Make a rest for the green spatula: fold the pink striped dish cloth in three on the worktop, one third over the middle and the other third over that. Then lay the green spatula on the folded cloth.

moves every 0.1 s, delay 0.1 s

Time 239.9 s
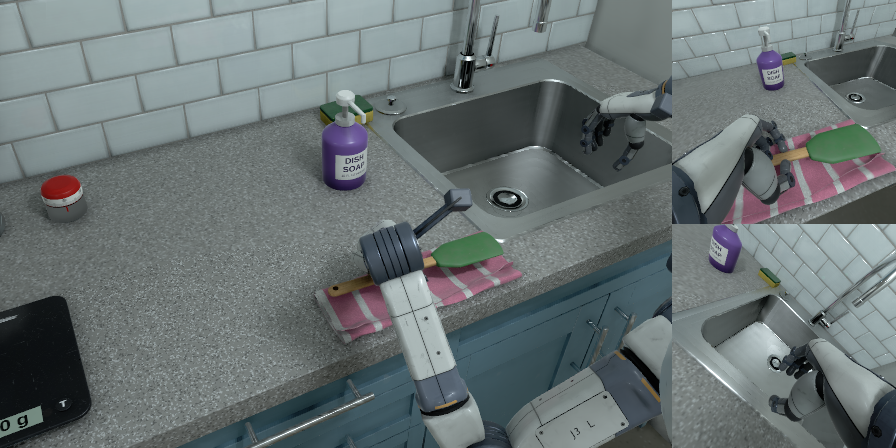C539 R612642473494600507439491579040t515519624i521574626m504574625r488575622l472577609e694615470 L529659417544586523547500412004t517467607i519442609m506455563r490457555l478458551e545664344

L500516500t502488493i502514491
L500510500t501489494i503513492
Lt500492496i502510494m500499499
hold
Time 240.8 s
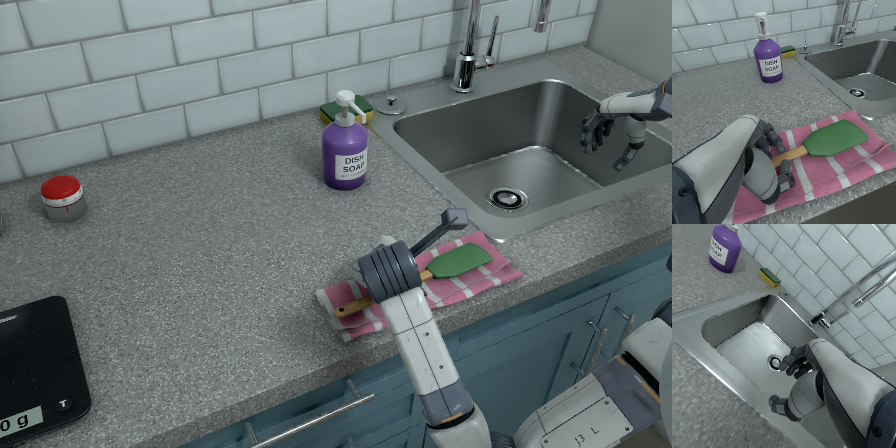C539 R612642473494600507439491579040t515519624i521574626m504574625r488575622l472577609e694615470 L529664417545586523547500412004t518468607i518442609m506455562r490457555l478458551e548667344

Lt500503500i500498500m500499499
Lt500505500i500496500
Lt499511501i498487500m500502504r500501502l500501501
Lt499508501i498489499m500501506r500502506l500501503
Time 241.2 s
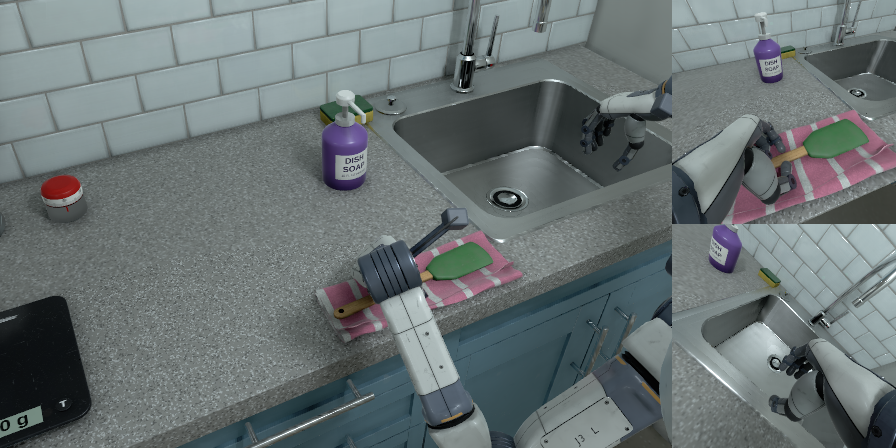C539 R612642473494600507439491579040t515519624i521574626m504574625r488575622l472577609e694615470 L529664417544586523547500412011t518472607i518438609m506454562r490457556l478458551e548667344

Lt499504499i499493499m500500506r500501504l500501503
Lm500500506r500501507l501502505
Lm500501505r500501505l501501503
Lm500501505r500501504l500500503
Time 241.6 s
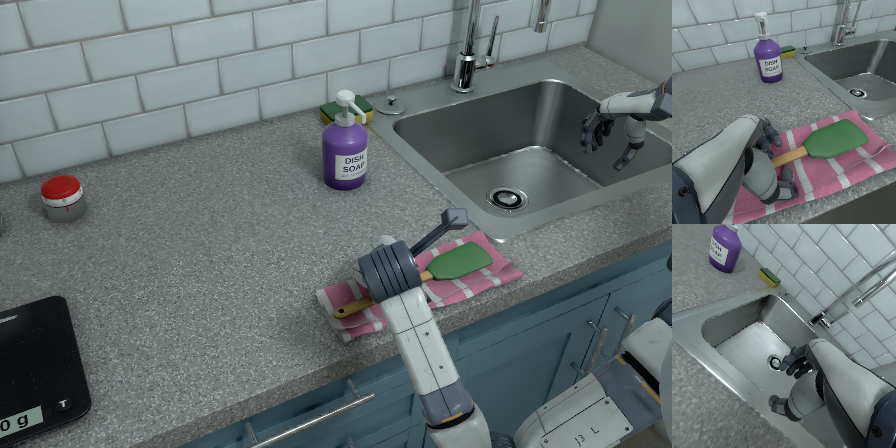C539 R612642473494600507439491579040t515519624i521574626m504574625r488575622l472577609e694615470 L529664417544586523547500412021t517478607i517429608m506456570r490459563l478461556e548667344

Lr500500502l500500502
Lr500500501
Ll501500501
Ll501500501
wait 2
L500495500
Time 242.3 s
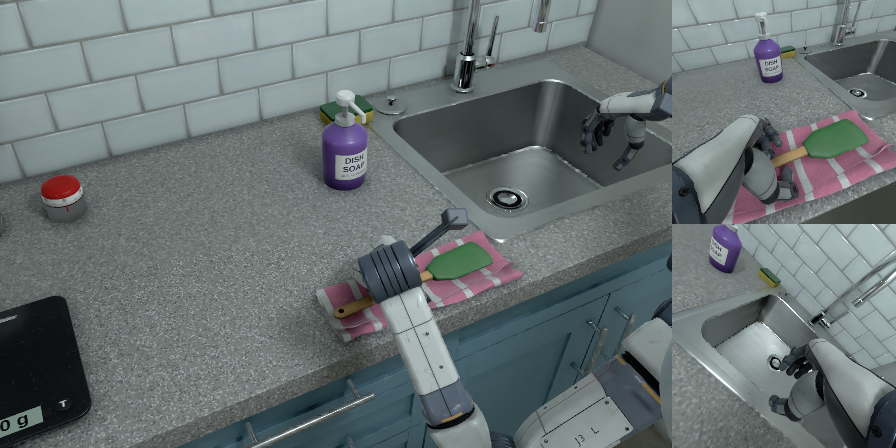C539 R612642473494600507439491579040t515519624i521574626m504574625r488575622l472577609e694615470 L529664417544586523547500412021t517478606i517429608m506456574r490460566l479461559e548667344

L500486500
L499480500
L498477498
L493478495499499501500
